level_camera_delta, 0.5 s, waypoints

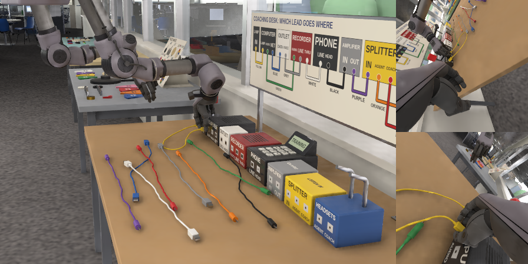R 21 445 1746, 13 99 5, -38 0 93, 25, tips 15 26 124, 22 67 125, 5 67 125, -11 41 65, -27 38 59. L -210 397 2050, 29 94 17, -51 0 86, 29, tips 15 -25 124, 22 -69 125, 5 -69 126, -11 -40 66, -27 -37 59. Base. Camera 1291, 0 26 97, 100 0 0

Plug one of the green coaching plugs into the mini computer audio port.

R494494498500499500503t500498500i500502500m500502500r500500504l500500500 L501500500500500500499t500499499i500500500r500500500l500500500 B500500500
